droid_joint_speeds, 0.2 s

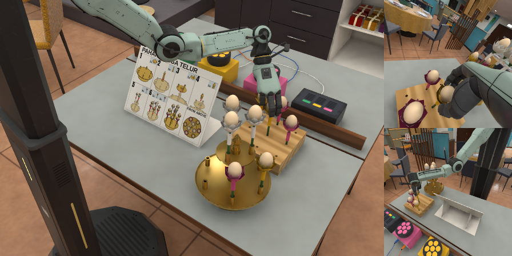R joints 25 39 52 -38 -95 107, 605 -391 204, 10 -9 -99, -66 -75 0, 51, tips 19 20 149, 31 91 150, 8 90 150, -13 52 67. Torso joints 837. Base. Camera -371 -978 1060, 52 54 -66, 72 -69 0

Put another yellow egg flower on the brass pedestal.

[0.00, -0.02, 0.21, -0.01, -0.15, -0.12, 0.68, 0.000, 0.000, 0.000, 0.000, 0.000, 0.000, 0.000, 0.000, 0.000, 0.000, 0.000, 0.000, 0.000, 0.000, 0.000, 0.00]
